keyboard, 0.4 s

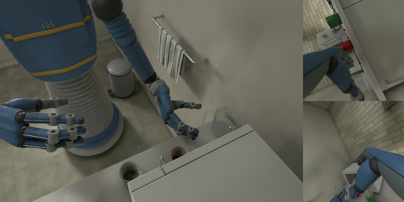R -253 515 369, 83 36 42, 55 -39 -74, 154, tips 26 -17 196, 37 167 199, 7 168 200, -22 168 194. L 206 820 542, 95 17 -27, 28 0 96, 148, tips 27 13 197, 37 -161 200, 7 -162 199, -22 -163 194. Camera 882, 0 78 63, 100 0 0

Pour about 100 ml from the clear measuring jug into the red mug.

L> d40 f7 s12 x2
